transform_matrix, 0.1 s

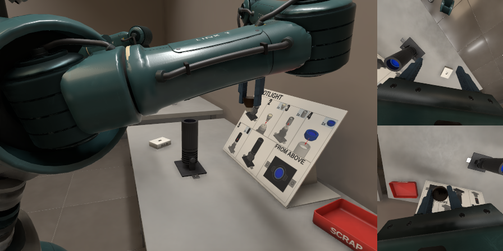R 504 -182 292, 0 0 -100, 0 100 0, 34. L 425 195 248, 0 0 -100, -21 98 0, 84. Base. Camera -30 -532 419, 64 70 -30, 74 -68 0
right matrix: -1.000 0.001 -0.001 0.504 0.001 1.000 0.001 -0.182 0.001 0.001 -1.000 0.292; gripper: 0.034
left matrix: -0.977 -0.211 0.001 0.425 -0.211 0.977 0.001 0.195 -0.001 0.000 -1.000 0.248; gripper: 0.084
base: 0.000 0.000 0.000

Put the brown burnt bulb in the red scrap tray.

right matrix: -1.000 0.002 0.000 0.504 0.002 1.000 0.001 -0.181 0.000 0.001 -1.000 0.292; gripper: 0.028
left matrix: -0.977 -0.211 0.000 0.425 -0.211 0.977 0.000 0.196 0.000 0.000 -1.000 0.247
base: -0.001 -0.014 0.028
